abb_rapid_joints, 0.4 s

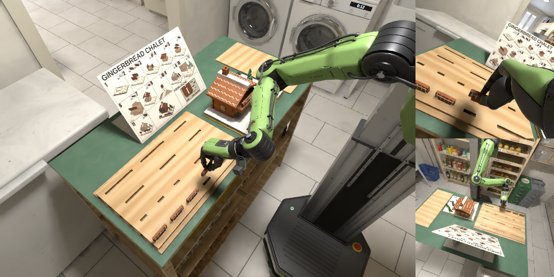R joints -20 51 122 -102 112, 340 -475 114, 17 -18 -97, -2 -98 18, 0, tips 15 37 124, 16 54 125, 6 45 64, -10 42 56. Torso joints 811. Base. Camera 707 -198 836, -50 -37 -78, -59 81 -1
MoveAbsJ [-19.6,51.4,121.9,-102.1,112.1], vmax, fine, tool0;
g_MoveTo 0.0;
Set_thumb [14.5,36.5,124.4];
Set_index [16.5,54.4,125.4];
Set_middle [6.2,45.1,63.6];
Set_ring [-9.9,42.3,55.7];
Set_torso [811.0];
Set_base [0.0,0.0,0.0];

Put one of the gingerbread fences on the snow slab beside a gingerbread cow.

MoveAbsJ [-19.9,51.3,121.3,-101.1,112.3], vmax, fine, tool0;
Set_thumb [15.9,47.4,121.2];
Set_index [17.6,44.5,121.7];
Set_middle [6.2,45.0,63.4];
Set_ring [-9.8,42.4,55.6];
Set_torso [858.9];
